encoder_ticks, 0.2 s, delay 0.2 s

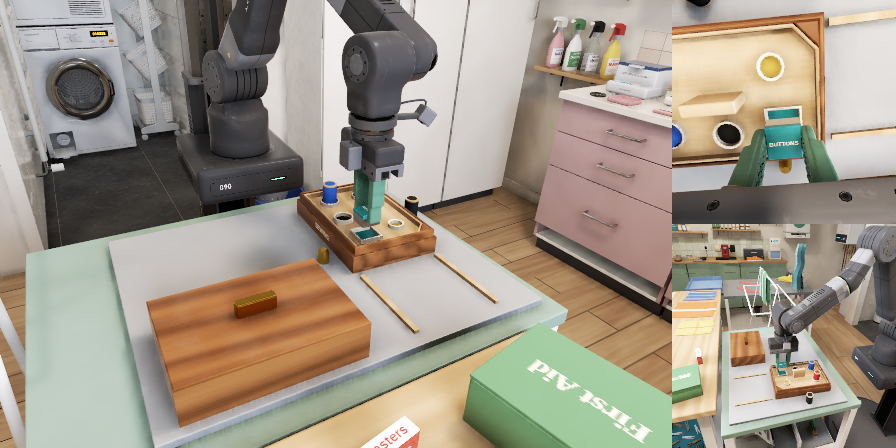R joints -12 44 76 0 60 101, 613 53 92, 0 0 -100, 100 1 0, 31. Torso joints 455. Base. Camera 1202 -292 435, -79 39 -48, 43 90 2
1910,2550,2911,2050,2730,3201,31,455,0,0,2048

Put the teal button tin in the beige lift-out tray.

1909,2558,2914,2049,2719,3202,24,455,0,0,2048
